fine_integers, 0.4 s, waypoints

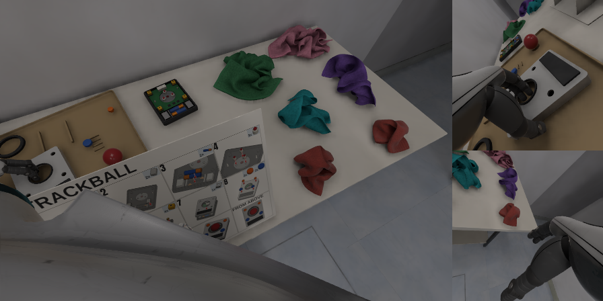R 392 -410 189, 0 0 -100, 100 0 0, 96, tips 15 -12 123, 21 106 124, 4 106 125. L 130 610 28, 10 -6 -99, -87 47 -12, 52, tips 15 -13 124, 24 -81 125, 6 -80 125. Base. Head 20 60. Camera 123 23 569, 47 17 -87, 34 -94 0
39159,-40995,18891,22218,22207,-7,9600,1503,-1194,12310,2122,10564,12425,404,10620,12531,12964,61031,2826,-15729,26472,-1580,5241,1517,-1305,12437,2368,-8053,12502,626,-8039,12522,0,0,0,3491,10492

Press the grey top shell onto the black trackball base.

39223,-41019,18769,22219,22210,-10,9600,1501,-1190,12311,2123,10561,12426,403,10617,12532,12988,61036,2857,-15720,26471,-1571,4067,1522,-1926,12440,2368,-7409,12505,624,-7385,12523,52,-16,0,3479,10505
